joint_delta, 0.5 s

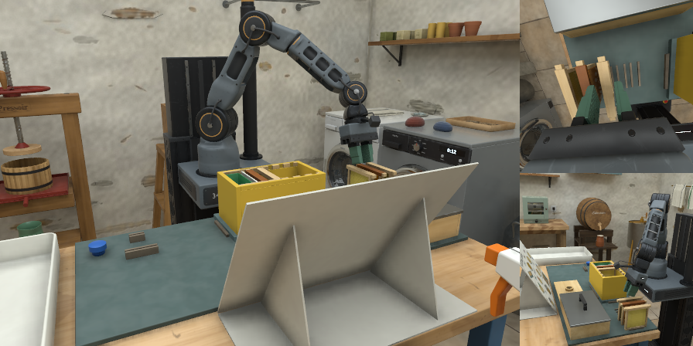R joints -50 20 110 -23 40 67, 391 326 150, 33 0 -94, 0 -100 0, 26. Torso joints 492. Base. Camera 1263 -392 441, -87 39 -29, 41 91 -1

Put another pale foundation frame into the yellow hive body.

R500516508489477514500 B500500500
